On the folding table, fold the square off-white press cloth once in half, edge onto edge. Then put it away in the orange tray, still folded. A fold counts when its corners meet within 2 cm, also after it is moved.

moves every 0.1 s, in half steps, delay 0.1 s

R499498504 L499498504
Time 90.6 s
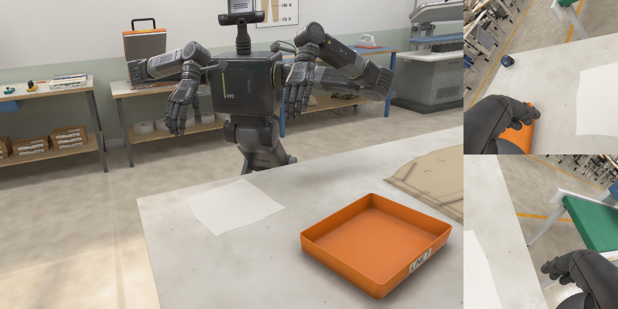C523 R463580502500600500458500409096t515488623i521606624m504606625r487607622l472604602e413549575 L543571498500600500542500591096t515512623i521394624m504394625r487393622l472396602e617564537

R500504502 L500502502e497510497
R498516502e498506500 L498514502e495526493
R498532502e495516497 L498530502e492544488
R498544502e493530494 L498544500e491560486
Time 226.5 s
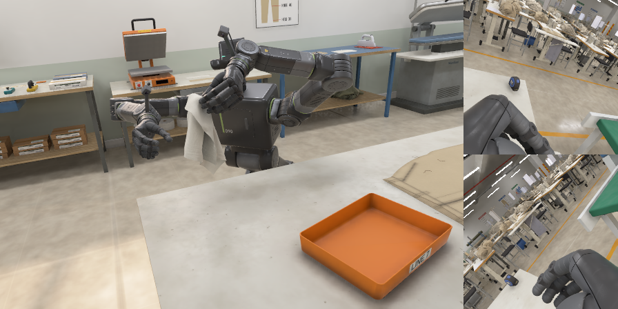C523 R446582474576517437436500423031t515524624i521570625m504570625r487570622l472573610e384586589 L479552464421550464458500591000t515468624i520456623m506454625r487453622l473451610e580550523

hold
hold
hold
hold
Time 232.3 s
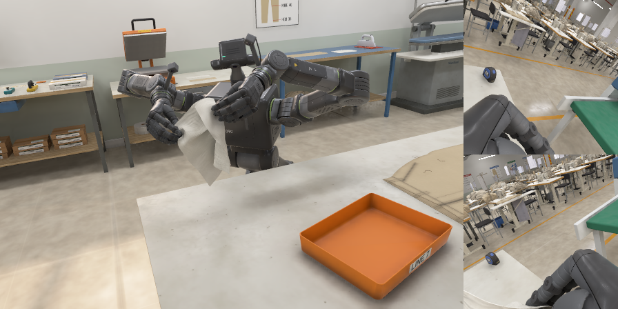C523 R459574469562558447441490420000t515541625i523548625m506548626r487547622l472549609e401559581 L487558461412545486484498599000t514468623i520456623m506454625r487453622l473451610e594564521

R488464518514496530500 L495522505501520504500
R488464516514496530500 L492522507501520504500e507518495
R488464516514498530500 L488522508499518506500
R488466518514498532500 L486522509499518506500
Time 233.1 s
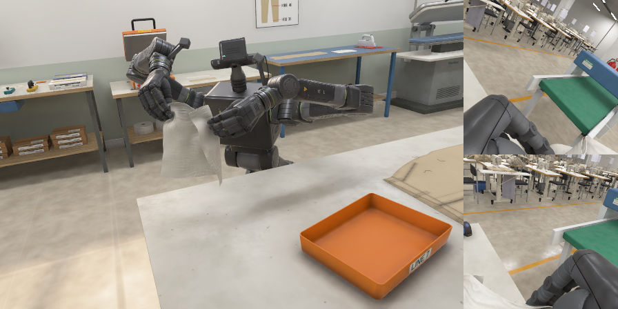C523 R452561476529590466451483414000t515541625i523548625m506548626r487547622l472549609e415546581 L482568465409538514514499599000t514468623i520456623m506454625r487453622l473451610e596574517

R488468516514498528500 L465518519501518504500
R488470516513498525500 L465516519499518504500
R491474514509498523500 L468512518499516504500
R491478512508498520500 L472508516500512502500
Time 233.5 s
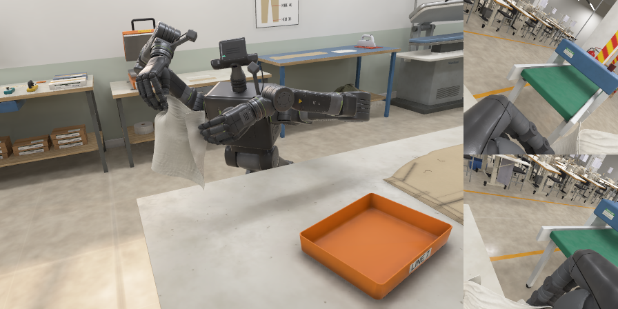C523 R449556479513596475456483412000t515541625i523548625m506548626r487547622l472549609e421543580 L476572468410536525526499597000t514468623i520456623m506454625r487453622l473451610e593577515

R494482511507498516500 L476506515500510502500
R496486509506500511500 L481504512500508502500
R497492505505500507500
R497496503502500502500
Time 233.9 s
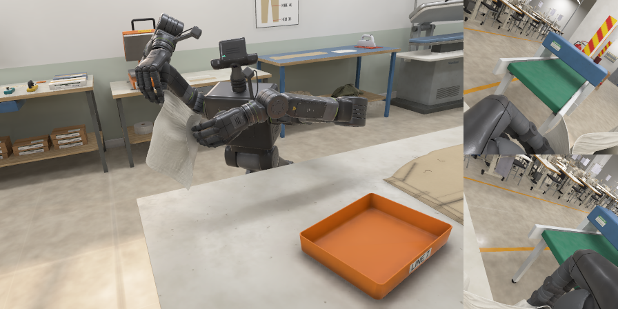C523 R448552481502598480459483411000t515541625i523548625m506548626r487547622l472549609e426541579 L471574470412534532534500594000t514468623i520456623m506454625r487453622l473451610e589580512

hold
hold
hold
hold
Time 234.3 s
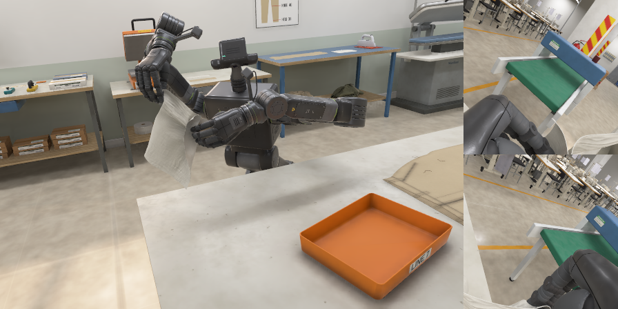C523 R448552481501598481459483411000t515541625i523548625m506548626r487547622l472549609e427541579 L471574470412534532534500594000t514468623i520456623m506454625r487453622l473451610e589580512

L497498503
hold
hold
L499498504
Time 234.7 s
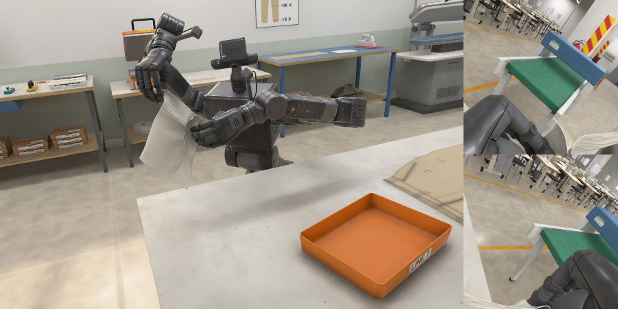C523 R448552481501598481459483411000t515541625i523548625m506548626r487547622l472549609e427541579 L470574470412534532534500594000t514468623i520456623m506454625r487453622l473451610e589580512

hold
hold
hold
hold
